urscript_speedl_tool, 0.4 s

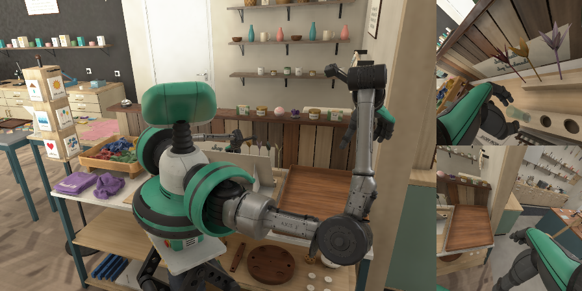R 351 319 732, -14 97 22, 85 1 53, 96, tips 15 -12 123, 21 106 124, 4 106 125, -13 107 122, -28 104 102. L 62 789 1577, 0 100 1, 24 1 -97, 39, tips 15 -20 124, 24 -74 125, 6 -73 125, -10 -40 66, -21 -39 60. Base. Camera 924, -2 40 92, 100 5 0

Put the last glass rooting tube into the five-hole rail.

speedl(in_tool([0.000, 0.000, 0.000, 0.00, 0.00, 0.00]), a=5) # right
rq_move(0) # right
set_thumb([0.000, 0.000, 0.000]) # right
set_index([0.000, 0.000, 0.000]) # right
set_middle([0.000, 0.000, 0.000]) # right
set_ring([0.000, 0.000, 0.000]) # right
set_little([0.000, 0.000, 0.000]) # right
speedl(in_tool([-0.001, 0.002, 0.019, 0.00, 0.00, 0.00]), a=5) # left
rq_move(154) # left
set_thumb([0.000, -0.005, 0.000]) # left
set_index([0.000, 0.006, 0.000]) # left
set_middle([0.000, 0.005, 0.000]) # left
set_ring([0.000, 0.000, 0.000]) # left
set_little([0.000, 0.000, 0.000]) # left
set_base([0.000, 0.000, 0.000])
